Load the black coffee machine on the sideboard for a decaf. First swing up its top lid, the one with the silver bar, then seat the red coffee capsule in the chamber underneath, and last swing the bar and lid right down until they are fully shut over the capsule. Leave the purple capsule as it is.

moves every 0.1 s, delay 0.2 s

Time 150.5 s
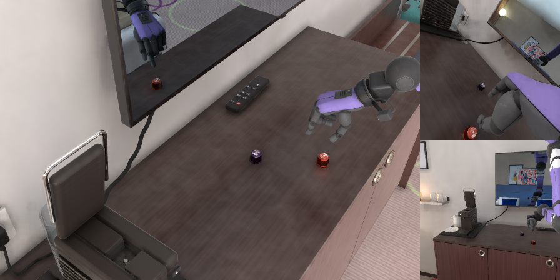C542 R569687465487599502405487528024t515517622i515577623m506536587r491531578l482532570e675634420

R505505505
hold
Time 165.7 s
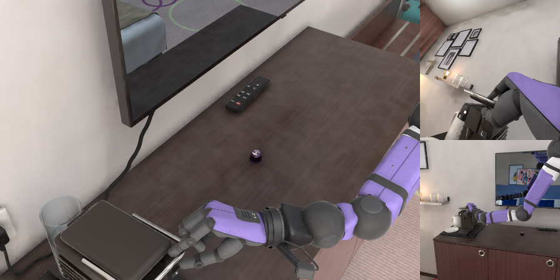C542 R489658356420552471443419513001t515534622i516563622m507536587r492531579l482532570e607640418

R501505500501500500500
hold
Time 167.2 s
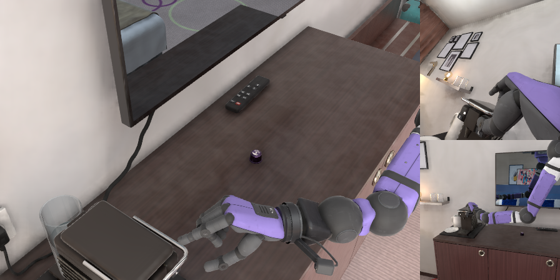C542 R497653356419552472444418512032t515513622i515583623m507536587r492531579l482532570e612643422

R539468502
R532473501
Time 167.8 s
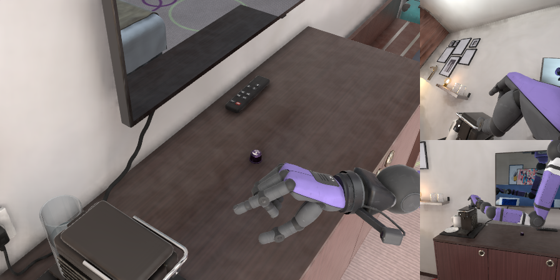C542 R517636357419552471444418512032t515513622i515583623m507536587r492531579l482532570e623646429

hold
hold
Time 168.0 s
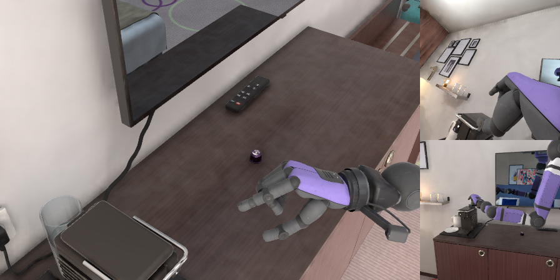C542 R518635357419551471444418512032t515513622i515583623m507536587r492531579l482532570e623647429

hold
hold
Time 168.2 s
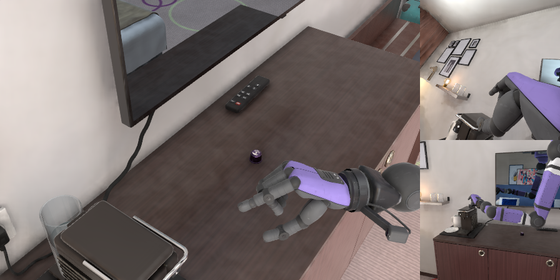C542 R518635357419551471444418512032t515513622i515583623m507536587r492531579l482532570e623647429

hold
hold
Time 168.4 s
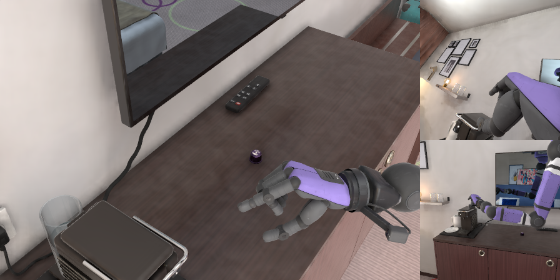C542 R518635357419551471444418512032t515513622i515583623m507536587r492531579l482532570e623647429

hold
hold
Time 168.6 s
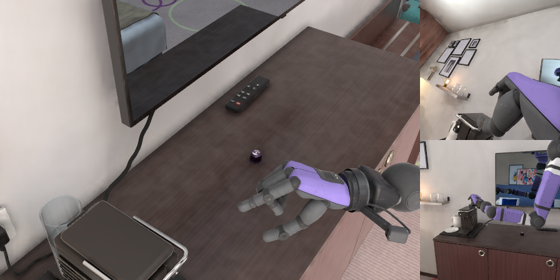C542 R518635357419551471444418512032t515513622i515583623m507536587r492531579l482532570e623647429

hold
hold
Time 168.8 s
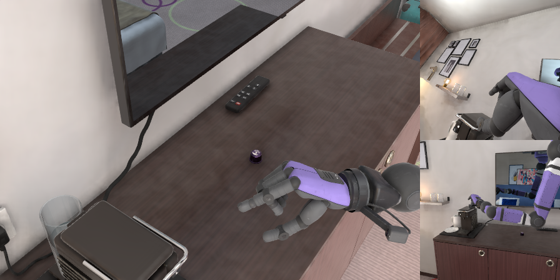C542 R518635357419551471444418512032t515513622i515583623m507536587r492531579l482532570e623647429

done
